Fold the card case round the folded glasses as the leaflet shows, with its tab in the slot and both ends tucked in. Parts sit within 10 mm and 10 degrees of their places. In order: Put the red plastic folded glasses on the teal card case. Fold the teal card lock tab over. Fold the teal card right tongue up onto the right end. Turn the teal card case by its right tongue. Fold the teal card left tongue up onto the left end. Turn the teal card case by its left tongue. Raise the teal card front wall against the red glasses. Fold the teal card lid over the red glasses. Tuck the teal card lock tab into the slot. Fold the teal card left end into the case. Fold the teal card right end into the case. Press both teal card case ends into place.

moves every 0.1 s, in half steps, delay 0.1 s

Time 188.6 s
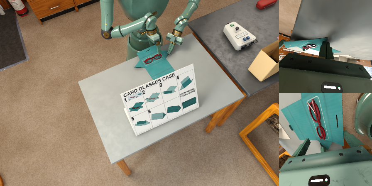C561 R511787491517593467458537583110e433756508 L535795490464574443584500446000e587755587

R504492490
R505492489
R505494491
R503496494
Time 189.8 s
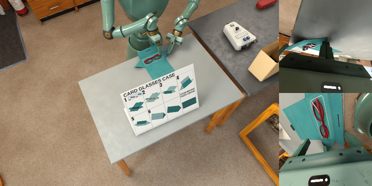C561 R513786489514595472457531585110e437757507 L535795490464574443584500446000e587755587

R503506497511500505500
R501506496511500505500
R501504493511500505500
R503504491510500504500
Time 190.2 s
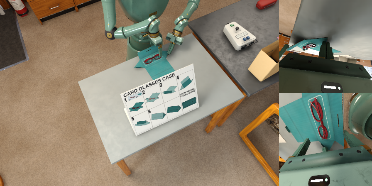C561 R513787488509598482456520587110e440757507 L535795490464574443584500446000e587755587

R504504493509500505500
R504506493509500505500
R505504491507502504500
R505504491509502503500
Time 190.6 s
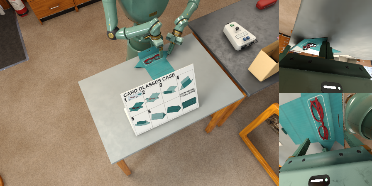C561 R514788487506599487455514588110e443757506 L535795490464574443584500446000e587755587

R504506493510500504500
R504504490507500504500
R505500489506500503500
R504498490
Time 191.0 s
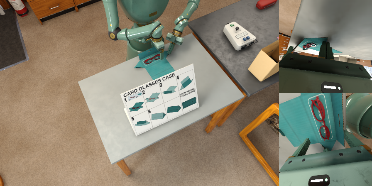C561 R515788485503600494455507589110e446756504 L535796490463573443584500446000e587755587

R504498490501500501500
R505498489
R505498489
R505498489
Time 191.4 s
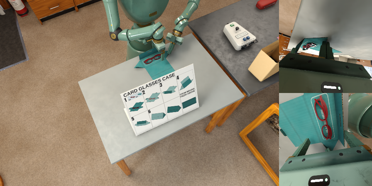C561 R516788483503600494455506589110e447755503 L535795490463573443584500446000e587755587

R504498487501500501500
R504498487
R505496489
R504498490
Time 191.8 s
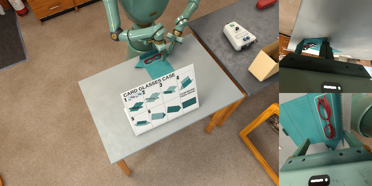C561 R517787481502600495455505589110e449754501 L535795490463573443584500446000e587755587

R503498494
R501500496
hold
hold
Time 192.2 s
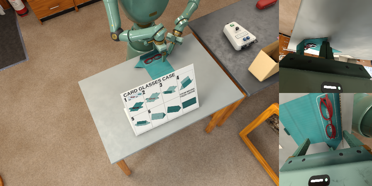C561 R517787480502600495455505589110e449754501 L535795490463573443584500446000e587755587

hold
R501500496
R503502494
R505502491
R507504490
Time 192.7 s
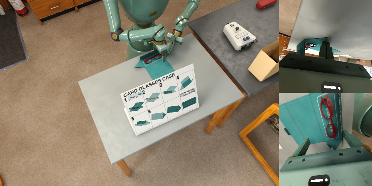C561 R517787480502600495455505589110e450754500 L535795490463573443584500446000e587755587

R505504489
R505506489
R505506489
R504506490
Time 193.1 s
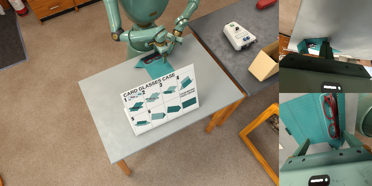C561 R519789477502600495455505589110e451753499 L535795490463573443584500446000e587755587

R504506490
R505508491
R504508493
R503506494
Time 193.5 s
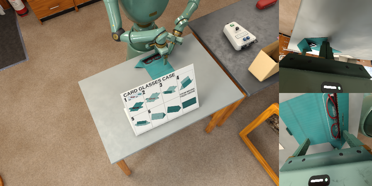C561 R520790475502600495455505589110e452753499 L535795490463573443584500446000e587755587

R503506494
R503508494
R501506496
R501504496
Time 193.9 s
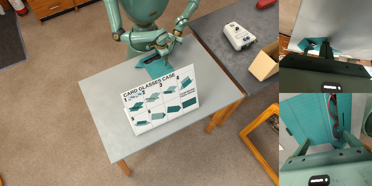C561 R520791474502600495455505589110e452753499 L535796490463573443584500446000e587755587

hold
hold
hold
R499496501
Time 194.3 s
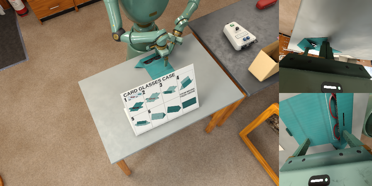C561 R520792474502600495455505589110e452753499 L535796490463573443584500446000e587755587

R497494503
R496490504
R493488507
R493484513e496506510
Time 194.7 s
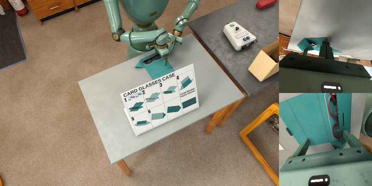C561 R519789476502600495455505589110e451753499 L535796490463573443584500446000e587755587

R492484517
R491486519
R491490519500500500500e483496492
R491494519
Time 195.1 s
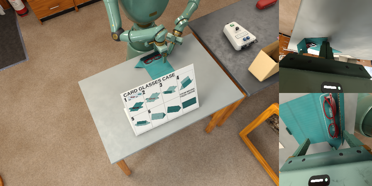C561 R518787479502600495455506589110e449754500 L535796490463573443584500446000e587755587

R491496519e483494489
R491496519e483494486
R492494514e485492483
R495486509
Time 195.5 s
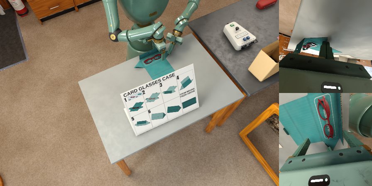C561 R515785483502600495455506589110e446752497 L535796490463573443584500446000e587755587

R500480500504500501494e499480466
R507482479e503468450
R513490454504500501494
R517496433504500501500
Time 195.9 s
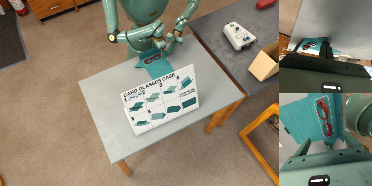C561 R516782481502600496455504589098e447747489 L535796490463573443584500446000e587755587

R521498423504500501494
R521502420504500501500
R519508422501500501494
R519518425
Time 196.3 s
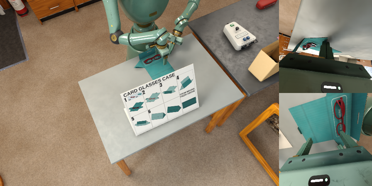C561 R520782465500600500455500589086e454743485 L535796490463573443584500446000e587755587

R519528427499500499494
R518534429
R515534432499500499494
R510526446
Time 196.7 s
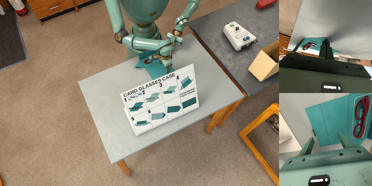C561 R524788449500600501455499589074e462739482 L535796490463573443584500446000e587755587

R509516464497500500494
R504506482
R501502496499500499494
hold
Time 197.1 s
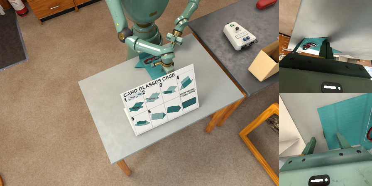C561 R526791443500600500455500589062e465737481 L535796490463573443584500446000e587755587

R500500500500500500494
hold
R501500499500500500494
hold
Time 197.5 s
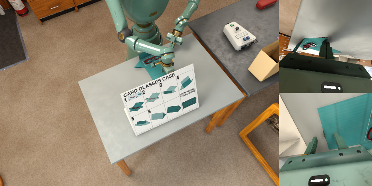C561 R526791443500600500455500589050e465737481 L535796490463573443584500446000e587755587

R500500500500500500494
hold
R500502500500500500494
hold
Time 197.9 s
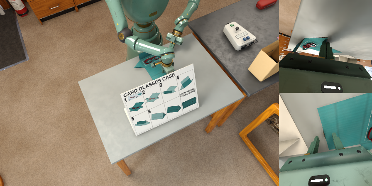C561 R526791443500600500455500589038e465737481 L535796490463573443584500446000e587755587

R500500500500500500494
hold
R499500499500500500494
hold
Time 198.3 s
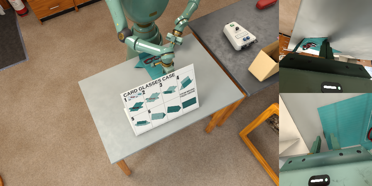C561 R526791443500600500455500589026e465737481 L535796490463573443584500446000e587755587

R501502499500500500494
R501504499
R501508496500498500500
R501512496
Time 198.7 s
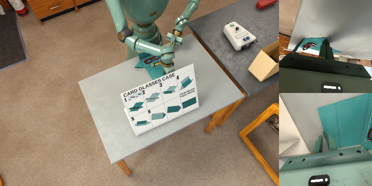C561 R526792442500600500455500589020e465737481 L535796490463573443584500446000e587755587

R501514496
R501516496
R501514496
R501510499
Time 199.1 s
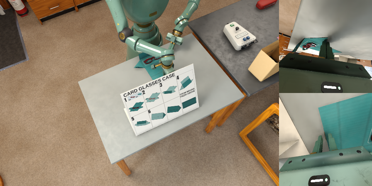C561 R526796442500600500454500589020e466736481 L535796490463573443584500446000e587755587

R501508499
hold
R500502500
hold
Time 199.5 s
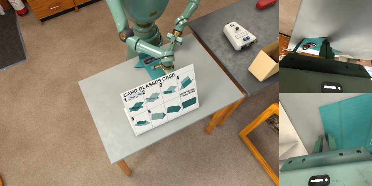C561 R526797442500600500454500589020e467737482 L535796490463573443584500446000e587755587

hold
R501500499500500500494
hold
R500500500
R499500499500500500495
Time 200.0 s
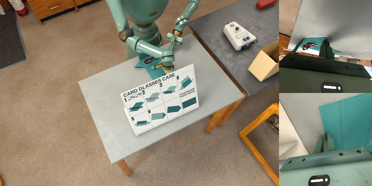C561 R526797441500600500454500589014e467737482 L535796490463573443584500446000e587755587

hold
R500500500500500500497
hold
hold
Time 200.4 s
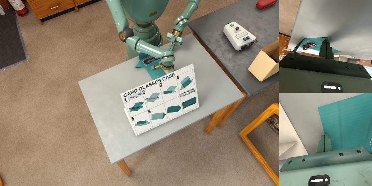C561 R526797442500600500454500589001e466737482 L535796490463573443584500446000e587755587

hold
hold
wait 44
R500498497494500497500
R499494499489500495500
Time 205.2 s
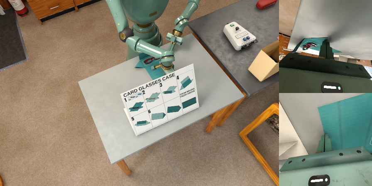C561 R526796442500600498454502589001e466737482 L535796490463573443584500446000e587755587

R499490499481500491500
R497488500478500488500
R496484502476500488500
R497478503476500488500
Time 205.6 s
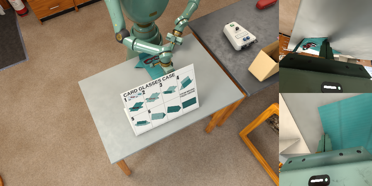C561 R526794442507599485455517588001e457742484 L535796490463573443584500446000e587755586

R497476503477500486500
R496476504478500488500
R494476506477500489500
R496476507476500488500
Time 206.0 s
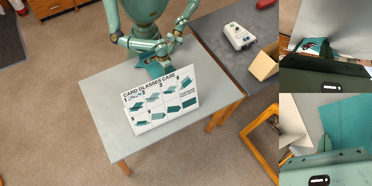C561 R525789443516593467458537583001e448745486 L534796490463573443584500446000e587755586

R496476507477498486500
R496476510478498488500
R495476511477500489500
R495478511477500489500
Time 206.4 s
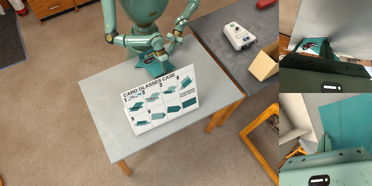C561 R524782445526582449462557573001e440747489 L534796490463573443584500445000e587755586

R493478513478498488500
R493478513477498486500
R493480516477500486500
R493480516478500488500
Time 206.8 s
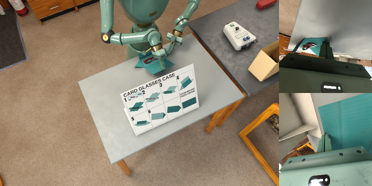C561 R523778447533570436468572562001e433749493 L534796490463573443584500445000e587755586

R493482516480500489500
R493482516480500489500
R493486513484498493500
R496492510490498496500
